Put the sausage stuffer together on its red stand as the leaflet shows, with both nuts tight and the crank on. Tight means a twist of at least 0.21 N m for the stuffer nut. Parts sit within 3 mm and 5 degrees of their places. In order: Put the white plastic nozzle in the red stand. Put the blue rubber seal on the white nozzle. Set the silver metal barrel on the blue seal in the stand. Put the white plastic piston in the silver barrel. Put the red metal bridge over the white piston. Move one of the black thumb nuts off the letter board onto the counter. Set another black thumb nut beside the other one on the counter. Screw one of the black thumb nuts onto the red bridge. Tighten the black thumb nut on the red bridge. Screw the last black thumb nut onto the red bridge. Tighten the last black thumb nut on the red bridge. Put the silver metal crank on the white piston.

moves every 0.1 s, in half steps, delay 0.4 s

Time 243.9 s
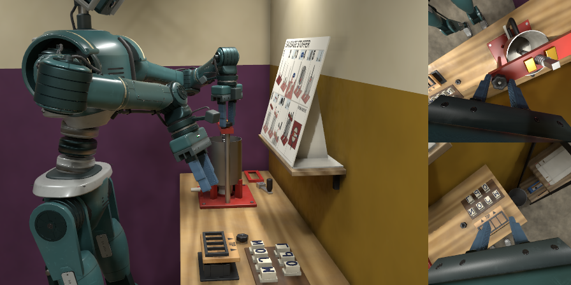C511 R497578505540591486466500406041e435516451 L512564628499600502562499578035e479533691

hold
L500500500500500500497
hold
L500500500500500500497
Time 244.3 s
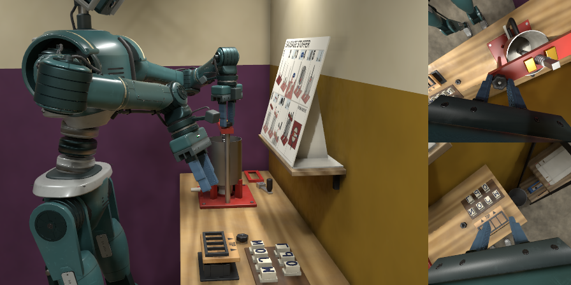C511 R497578505540591486466500406041e435516451 L512564628499600502562499578029e479533691

hold
L500500500500500500497
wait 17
L500500500500510500500
L500500500500540500500
L500500500500566500500
L500500500500576500500
L500500500500580500500
L500500500499580502500
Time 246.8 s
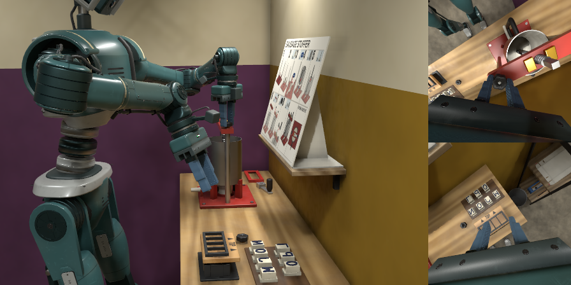C511 R497578505540591486466500406041e435516451 L512564628499600502564499577028e479533691

L500500500499578502500
L500500500500578500500
L500500500500578500500
L500500500499580502500
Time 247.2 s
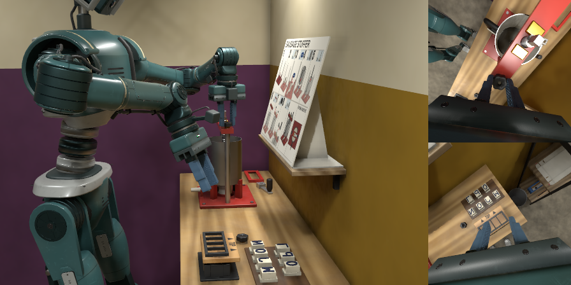C511 R497578505540591486466500406041e435516451 L512564628500600502595499532028e479532691

L500500500499578502500
L500500500502578501500
L500500500502580501500
L500500500499580502500
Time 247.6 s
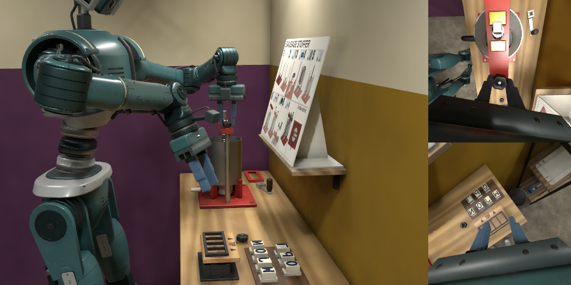C511 R497578505540591486466500406041e435516451 L511564628501600502596500473028e479531692

L500500500499578502500
L500500500499578502500
L500500500501578503500
L500500500502578501500
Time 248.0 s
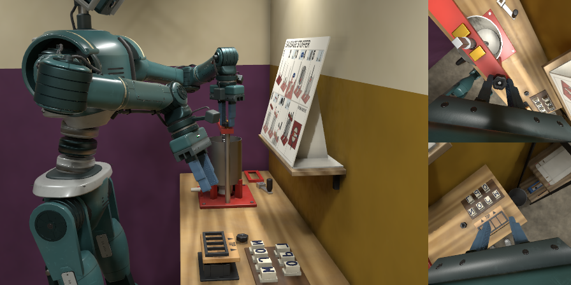C511 R497578505540591486466500406041e435516451 L511564629502600502565500424028e479530692

L500500500500580500500
L500500500499580502500
L500500500499578502500
L500500500500568500500
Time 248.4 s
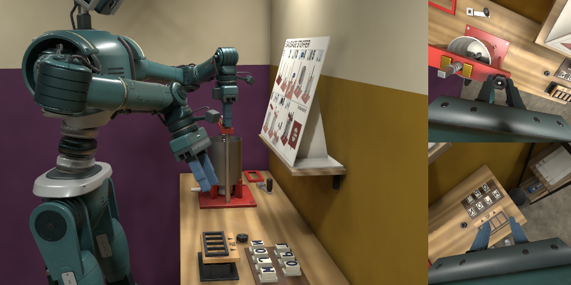C511 R497578505540591486466500406041e435516451 L511564629501600501511500401028e479529692

L500500500500540500500
hold
hold
L500500500500500500516
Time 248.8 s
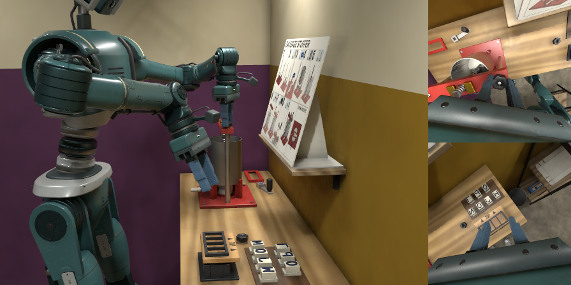C511 R497578505540591486466500406041e435516451 L511564629501600500447500415028e478529693

hold
hold
hold
hold
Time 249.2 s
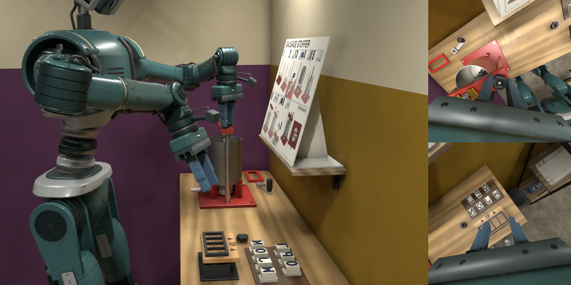C511 R497578505540591486466500406041e435516451 L511564629501600500438500422028e478529693

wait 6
L500500500500492500500
L500500500500470500500
L500500500500448500500
L500500500500440500500
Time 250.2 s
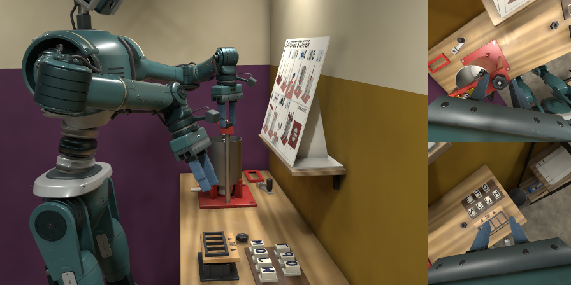C511 R497578505540591486466500406041e435516451 L511564629501600500438500422044e478529693

L500500500501440498500
L500500500501440498500
L500500500500440500500
L500500500500438500500
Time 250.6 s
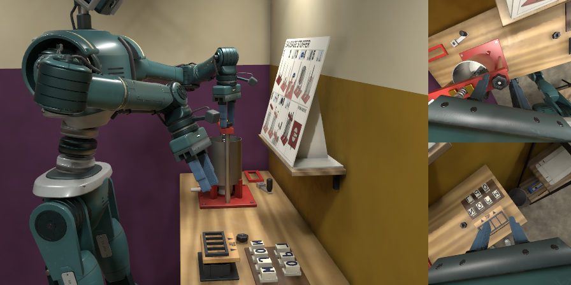C511 R497578505540591486466500406041e435516451 L511564629501600500461500408044e478529693

L500500500500438500500
L500500500500440500500
L500500500500440500500
L500500500501438498500
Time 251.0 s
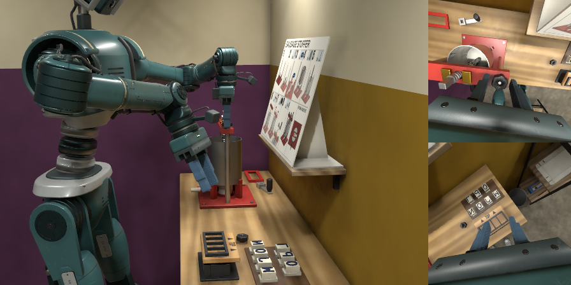C511 R497578505540591486466500406041e435516451 L511564629501600501500501400044e479529692

L500500500501440498500
L500500500500440500500
L500500500498438499500
L501500498499440497500
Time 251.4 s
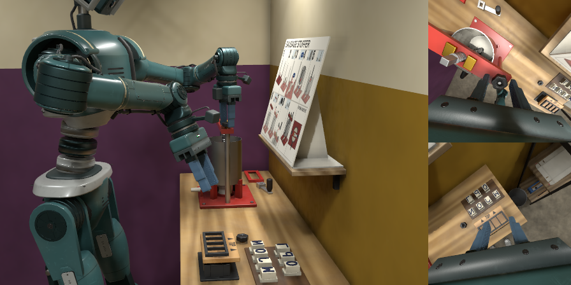C511 R497578505540591486466500406041e435516451 L511564629501600501546501411044e479530692

L500500500501440498500
L500500500500440500500
L500500500500438500500
L500500500500438500500
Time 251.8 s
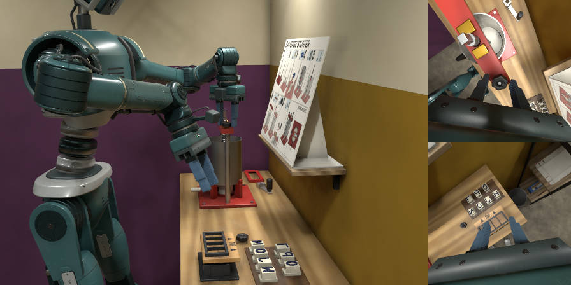C511 R497578505540591486466500406041e435516451 L511564628501600502584500446044e479531692

L500500500500440500500
L500500500500440500500
L500500500501438498500
L500500500501440498500
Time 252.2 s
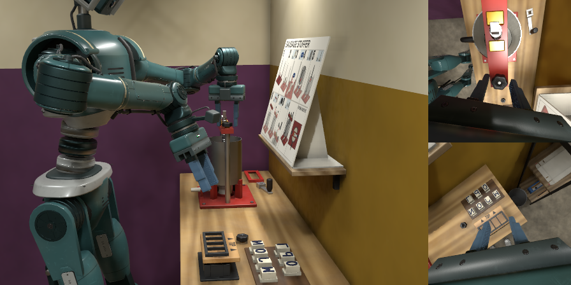C511 R497578505540591486466500406041e435516451 L511564628501600502599500483044e479532691

L498500499500440500500
L500500500500438500500
L500500500500440500500
L500500500500448500500
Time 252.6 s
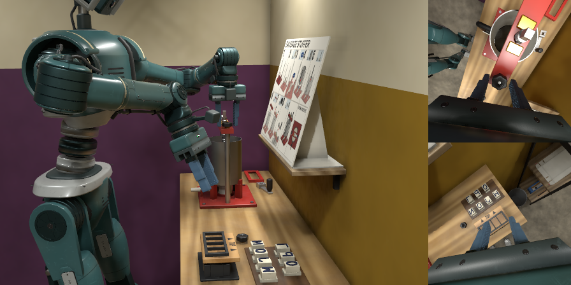C511 R497578505540591486466500406041e435516451 L512564628500600503595499530044e479532691

L500500500500470500500
hold
hold
hold
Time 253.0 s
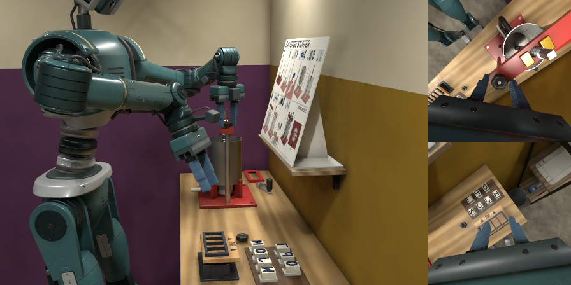C511 R497578505540591486466500406041e435516451 L512564628499600502569499573044e479533691

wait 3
L500500500500500500497
hold
L500500500500500500497
hold
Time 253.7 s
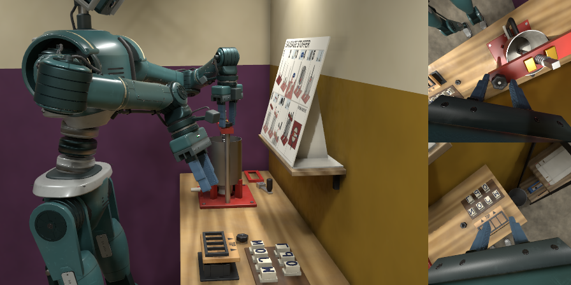C511 R497578505540591486466500406041e435516451 L512564628499600502562499578044e479533690

L499500502500500500497
hold
L498500499500500500497
hold
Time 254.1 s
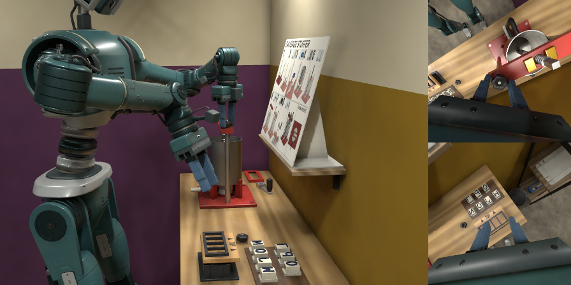C511 R497578505540591486466500406041e435516451 L512564628499600502562499578038e479533690

L500500500500500500497
hold
L500500500500500500497
hold
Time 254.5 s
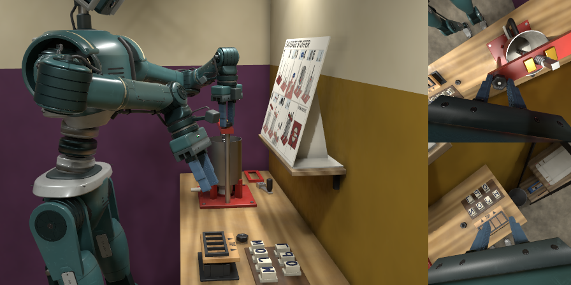C511 R497578505540591486466500406041e435516451 L512564628499600502562499578032e479533691

L500500500500500500497
hold
L500500500500500500497
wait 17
L500500500500510500500
L500500500500540500500
L500500500500566500500
L500500500500576500500
